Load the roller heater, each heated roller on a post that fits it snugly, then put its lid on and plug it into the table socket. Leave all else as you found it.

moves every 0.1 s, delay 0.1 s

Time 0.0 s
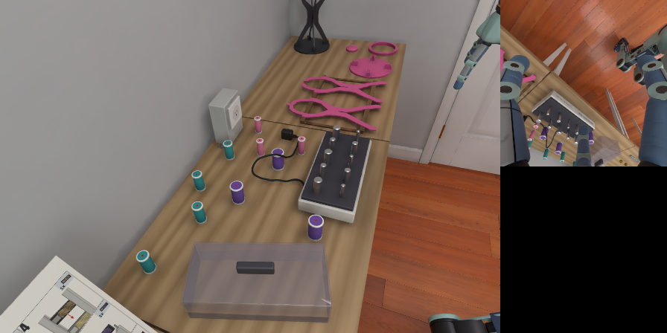C543 R637608437500600500493500400142t500418647i571541647m429541647e644531352

hold
B503499498
B512498493
B524496485
B535494478
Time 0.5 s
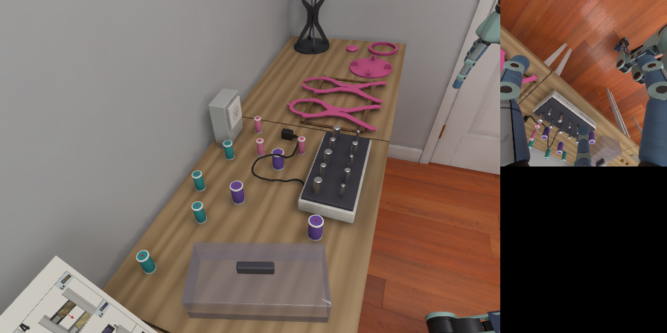C543 R636608438500600500491500400142t500418647i571541647m429541647e642531352

B545492472
B554490466
B559488462
B562488461
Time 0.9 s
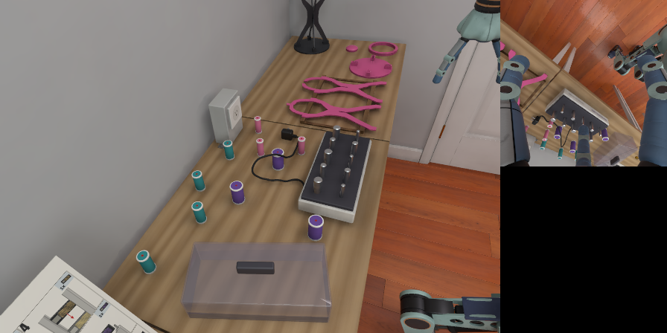C543 R626608445500600500482500402142t500418647i571541647m429541647e627531358

B564487459
B562487460
B559488462
B554490466
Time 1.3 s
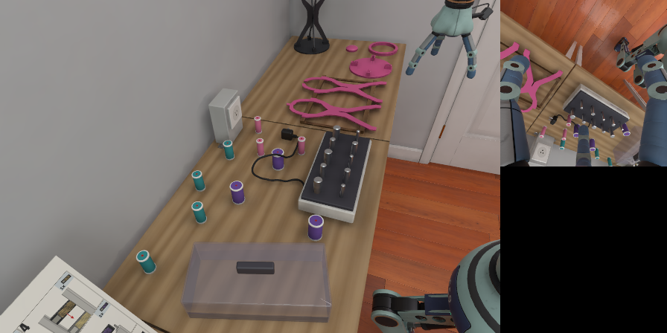C543 R616608456500600500470500405142t500418647i571541647m429541647e606531370

B546492471
B537493476
B527495482
B516497490
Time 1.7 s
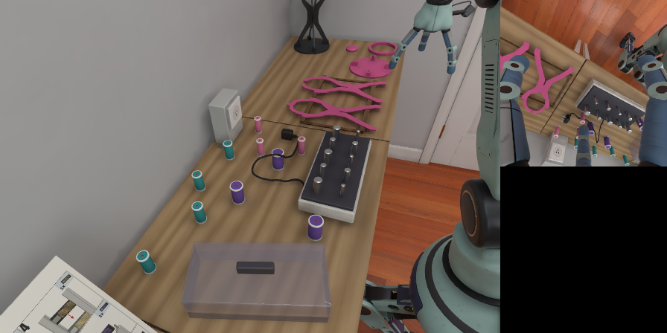C543 R609608464500600500462500407142t500418647i571541647m429541647e591531380

hold
hold
hold
hold
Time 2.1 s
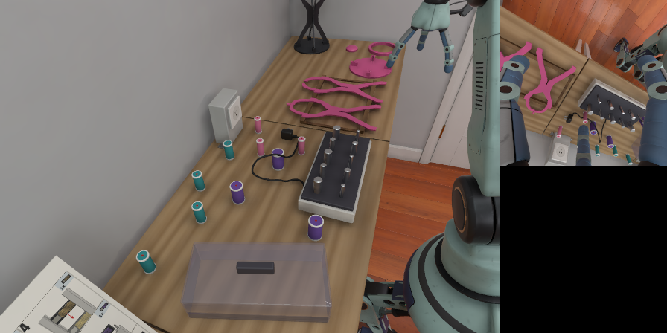C543 R609608465500600500461500408142t500418647i571541647m429541647e588531382

hold
hold
hold
R489505498t500509500i492495500m508495500
R477510496t500512500i490494500m510494500
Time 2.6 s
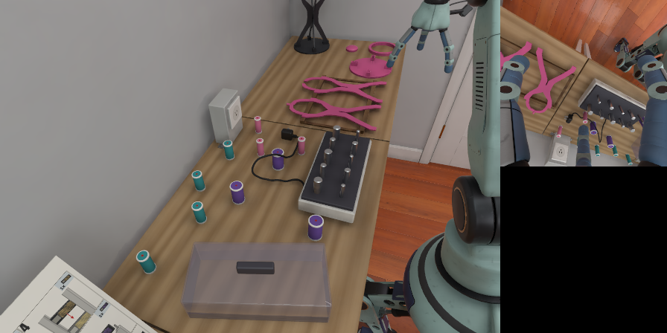C543 R608608465500600500461500408142t500418647i571541647m429541647e588531382

R467516493500503500500t500511500i490495500m510495500
R461519492500506500500t500508499i491495499m509495499
R457522492500511500500t500506500i491495500m509495500
R457523492500514500500t500505500i491494500m509494500
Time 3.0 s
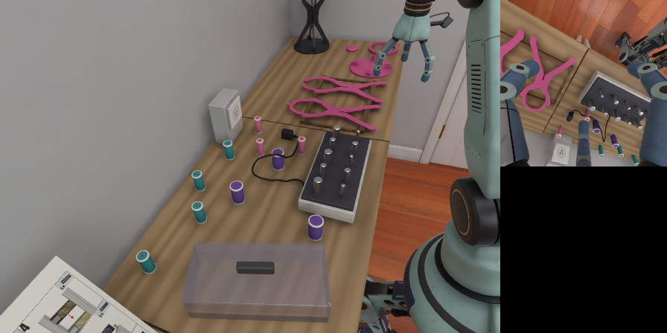C543 R595615463500600500457500410120t500431647i559534647m441534647e583531380

R456524491500515501500t500506500i490494500m510494500
R456525490500515501500t500507500i490494500m510494500
R457524491500515501500t500508500i490495500m510495500
R456523491500515501500t500508500i490494500m510494500
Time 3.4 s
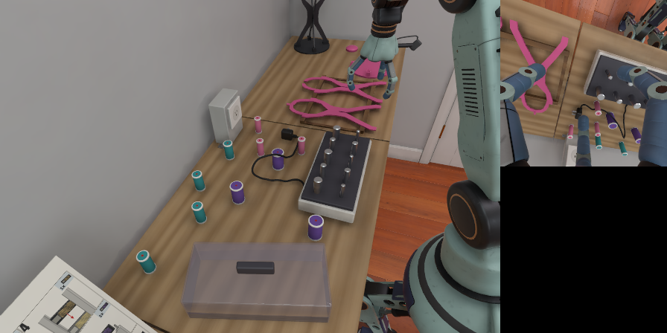C543 R576625460500600500439500421097t500439647i547527647m453527647e577531379

R456523491500515500500t500508500i490494500m510494500
R456524492500516500500t500508500i490494500m510494500
R458524493500515501500t500509500i489494500m511494500
R459524493500515501500t500511500i489494500m511494500
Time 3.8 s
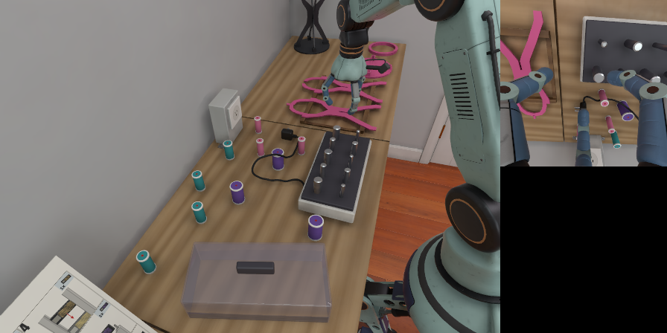C543 R556635457501600500422501437073t500449647i536520647m464520647e571534381

R458524493500515501500t500512500i490494500m510495500
R459524493500514501500t500512500i495497500m505497500
R465523493500510501500t500512500i497498500m503498500
R471521493500506500500t500503499i498499499m502498499
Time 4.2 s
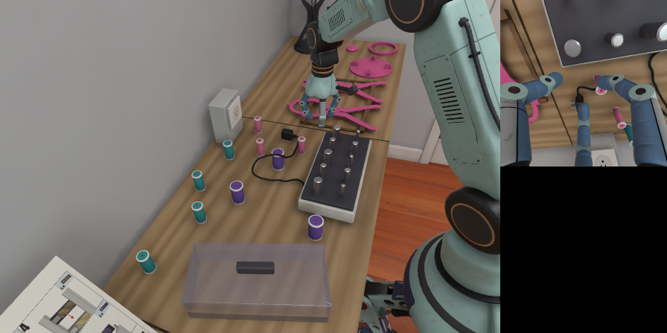C543 R538646455500600499410500456047t500463647i525514647m475514647e563539385

R478519495t500507498i488493496m512493496
R485515497t500505500i499500500m501500500
R493509498501500501500t500509498i491495496m509495496
R498503499t500501501i505503502m495503502
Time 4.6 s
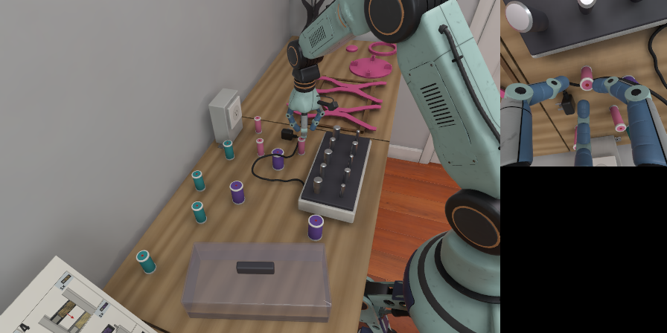C543 R528654453501600499408501461031t500471646i518510645m482510645e558544388

Rt500500501
hold
R500501500
R499509499
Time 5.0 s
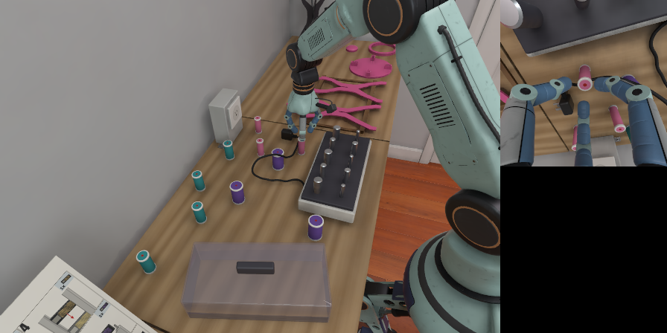C543 R527655453500600500408500461035t500473647i522513647m478513647e558544387

R498518498
R499520499
R500516500
R501509500
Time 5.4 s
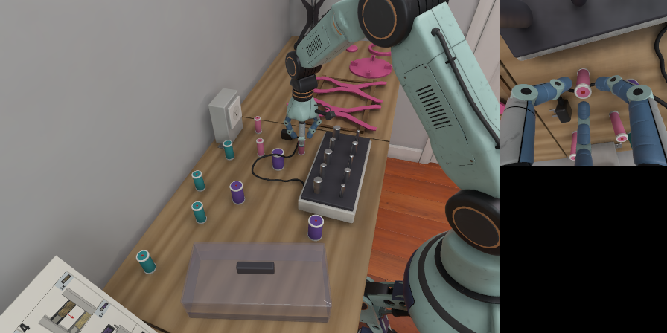C543 R527661452500600500408500461036t500474647i523513647m477513647e556546390

R500503500
hold
hold
Rt500512500i490494500m510494500
Rt500504499i494497498m506497498
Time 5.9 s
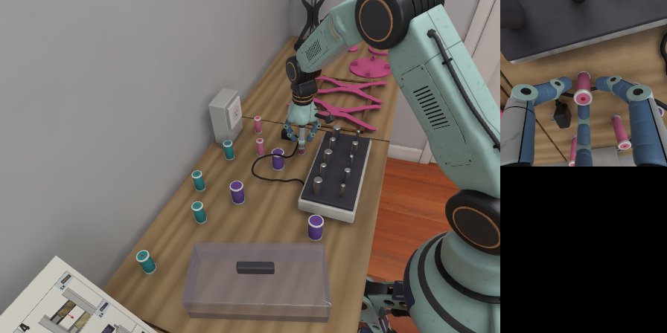C543 R527664452500600500408500461036t500474647i523513647m477513647e556547390

Rt500504500i496498500m504498500
Rt500504499i497498499m503498499
Rt500508498i492495497m508495497
Rt500504500i496498500m504498500
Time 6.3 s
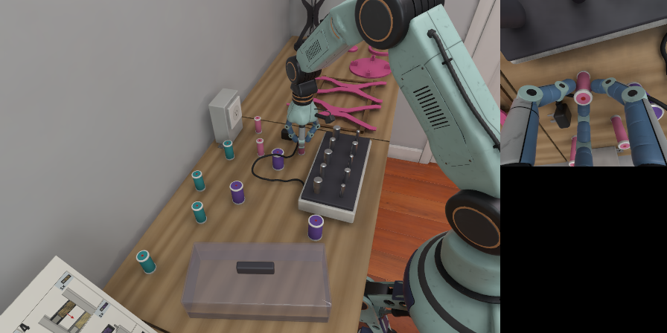C543 R527664452500600500408500461023t500480647i517510646m483510647e556547390

Rt500503499i495497498m505497498
Rt500509495i488493493m512493493
Rt500515492i481488488m519489488
Rt500515492i481489488m519489488
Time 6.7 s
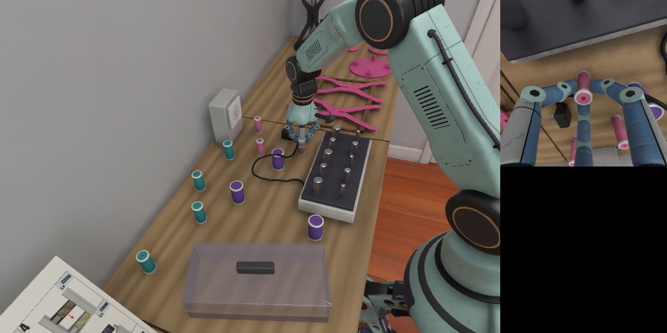C543 R527663452500600500408500461019t500482646i515509646m485509646e556547390

hold
Rm517490490
hold
hold
R500487499
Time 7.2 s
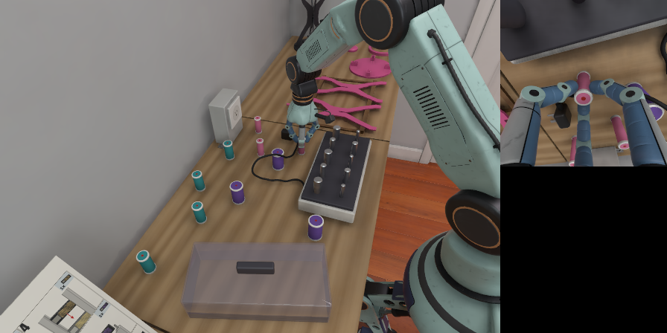C543 R527664452500600500408500461017t500483646i514509646m486508646e556547390

R500473499
R505461498500501500500
R511455498499502500500
R521455497499503500500
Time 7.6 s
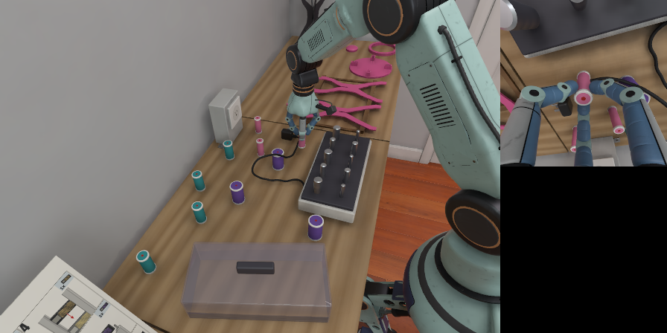C543 R528653452500600500408500462017t500483646i514509646m486508646e558542386

R532461496500503500500i482488489
R541470494500503500500
R547477493
R550483493499502499500
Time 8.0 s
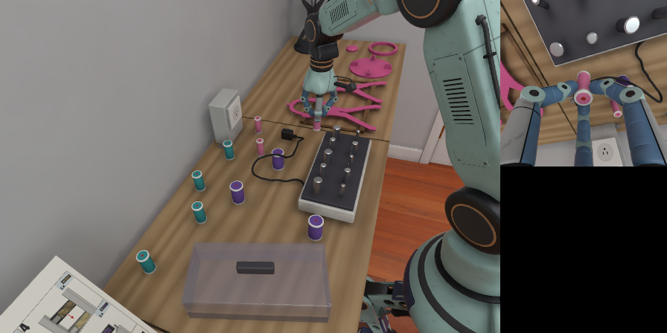C543 R540636450499600501406499466017t500483646i514509646m486508645e567533377

R548489493499503499500
R543497495500503499500
R537505496500502499500
R525513498
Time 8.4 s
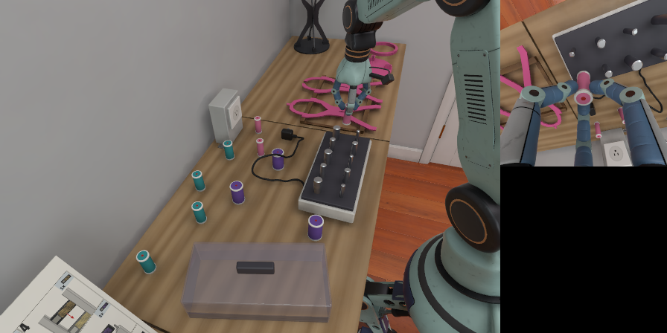C543 R561631446499600500405499469017t500483646i514509646m486508645e574528370

R512516499
R504511499
hold
R500500500
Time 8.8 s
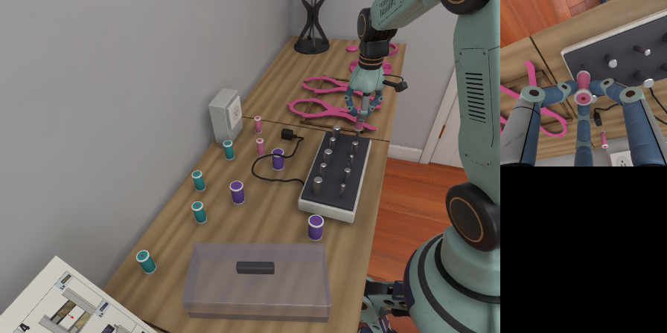C543 R568637445500600500405500470017t500483646i514509646m486508645e575529371

Ri483487489
hold
R500503500
R500505500
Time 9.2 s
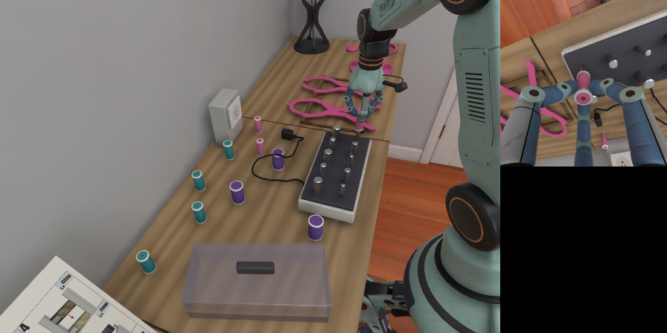C543 R568637445500600500405500470017t500483646i515508646m486508645e575529371

R500508501
R500511501
R500516500
R499520499
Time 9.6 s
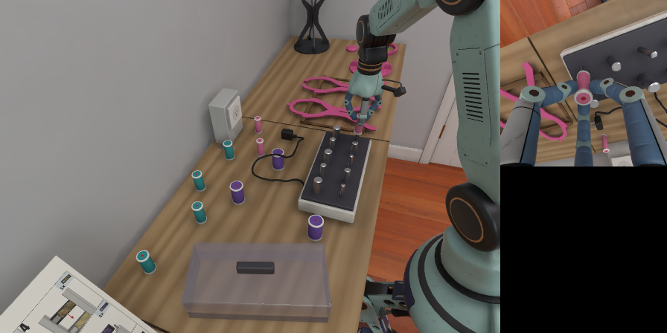C543 R568641445500600500405500470017t500483646i515508646m486508645e574529373

R499520499
R499516500
R500511500
R500506500
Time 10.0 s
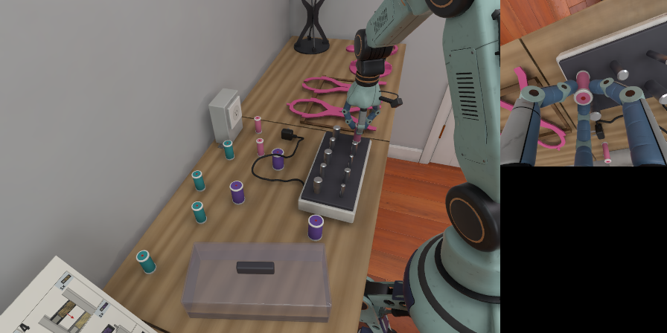C543 R568649445500600500405500470017t500482646i515508646m486508645e573532377

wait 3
Rt500508497i490494495m508495496
Rt500499500i499500500m501500500
Rt500498500i502501500m498501500
Rt500496500i504502500m497502500
Rt500494500i506504500m494504500
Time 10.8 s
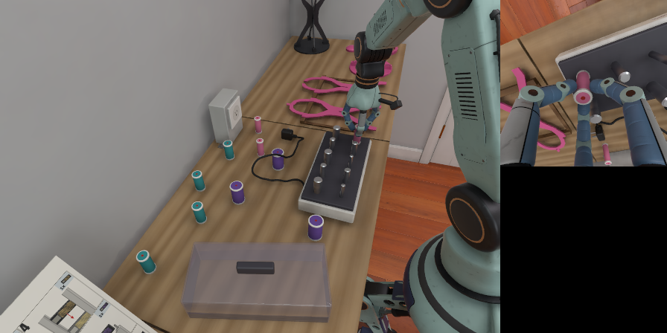C543 R568650445500600500405500470021t500480646i516509646m485509646e573532378

Rt500494500i506504500m493504500
Rt500496500i504503500
hold
R499493500
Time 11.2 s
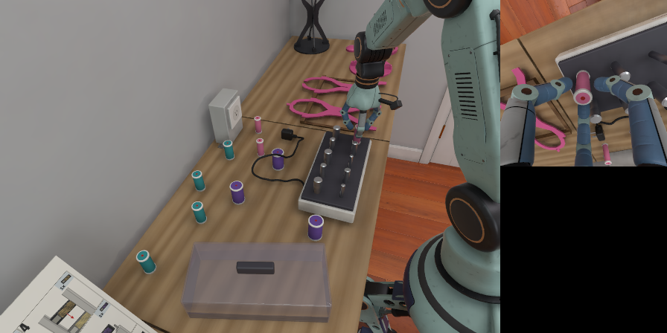C543 R568650445500600500405500470035t500474646i522512646m479513646e573532378

R498480499
R490474493m500500501
R476475484
R464481476
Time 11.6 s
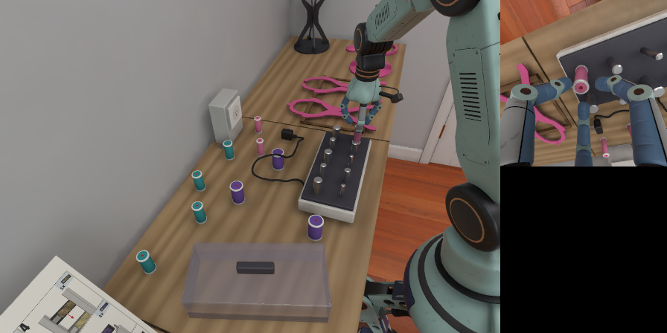C543 R566643444500600500405500470036t500474646i523513646m477513646e574530373

R460489472
R457494469500499500500
R456497469
R456500470499499501500
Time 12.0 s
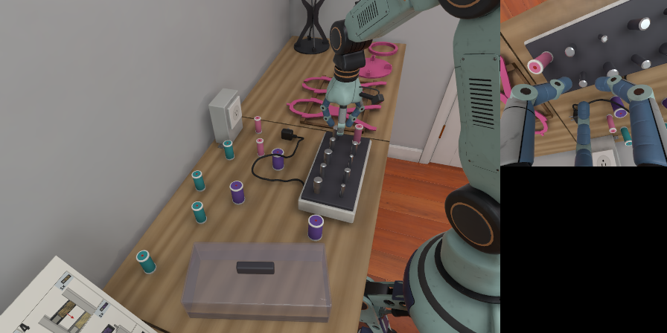C543 R548637433501600501405501470036t500474646i523513646m478513647e571527363

R456502471499498501500
R455503470
R456503470499499501500
R455503469499499501500
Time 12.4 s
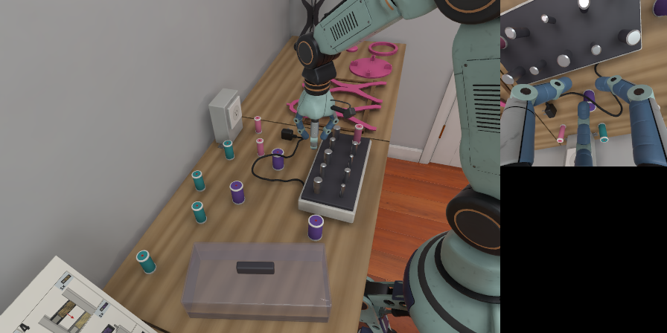C543 R529637421501600500405501468036t500474646i523513646m478513647e568527360

R455503471499498501500
R455504471
R455505470500499501500
R456505469500499501500
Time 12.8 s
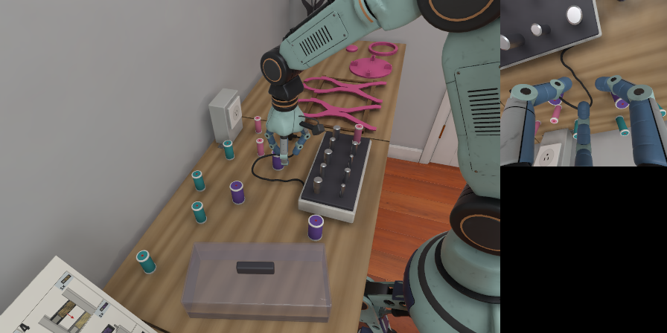C543 R509639408501600500406501466036t500474646i523513646m478513647e563529359

R455506469499498501500
R455507470
R455508470500499501500
R455508471500499501500
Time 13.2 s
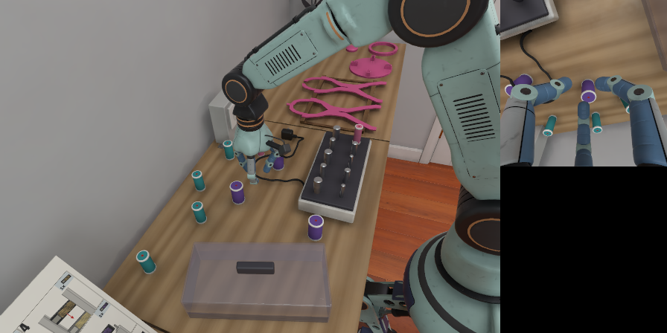C543 R489641396501600500407501464036t500474646i523513646m478513647e553533360

R454508470499498501500
R456507471
R456507471500499501500
R456506472500499501500
